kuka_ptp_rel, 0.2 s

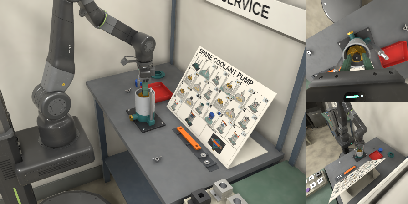R joints -10 25 101 0 53 30, 464 5 158, 0 0 -100, 35 94 0, 34. Torso joints 466. Base. Camera -43 -1059 873, 38 74 -55, 89 -46 0

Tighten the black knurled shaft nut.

PTP_REL {A1 -0.02, A2 -0.16, A3 0.13, A4 0.00, A5 0.02, A6 -23.66}
